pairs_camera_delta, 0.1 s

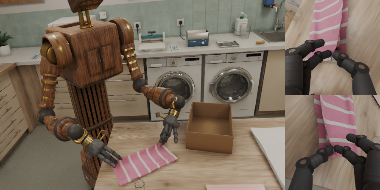R -134 316 1129, 78 62 13, 31 -19 -93, 0, tips 0 -7 143, 23 36 147, 0 9 146, -23 104 128. L 105 243 1223, -39 87 -30, -31 19 93, 0, tips 0 8 144, 23 -25 147, 0 -9 145, -23 -103 128. Camera 827, -9 -88 -47

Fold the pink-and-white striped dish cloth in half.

R: position x=-1 y=+3 z=+5 thumb thumb_x=+0 thumb_y=+2 thumb_z=-1 index index_x=+0 index_y=+0 index_z=+0 middle middle_x=+0 middle_y=-7 middle_z=-3 ring ring_x=+0 ring_y=-1 ring_z=+1 | L: position x=-1 y=+3 z=+4 thumb thumb_x=+0 thumb_y=-4 thumb_z=-1 index index_x=+0 index_y=+0 index_z=+0 middle middle_x=+0 middle_y=+6 middle_z=-2 ring ring_x=+0 ring_y=+0 ring_z=+0
